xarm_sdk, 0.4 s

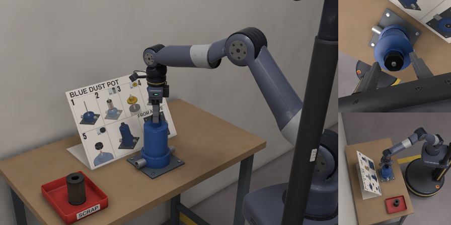R 533 341 202, -1 -1 -100, 95 -33 0, 60. Camera -720 712 866, 85 -28 -45, -31 -95 2
arm.set_servo_cartesian([532.9, 341.1, 202.4, -179.8, 0.5, 71.0])
arm.set_gripper_position(464)

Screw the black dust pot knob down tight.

arm.set_servo_cartesian([518.4, 331.4, 263.0, -179.8, 0.5, 71.0])
arm.set_gripper_position(696)
